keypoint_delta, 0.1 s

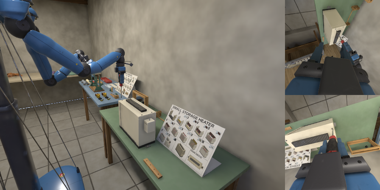R -172 289 1192, 0 100 0, -46 0 89, 33. L -395 242 1270, 65 71 -28, 75 -51 43, 58. Base. Camera 708, 0 32 95, 100 0 0

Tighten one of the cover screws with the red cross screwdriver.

R503502501484501529514501470 L503502501499501500499501500
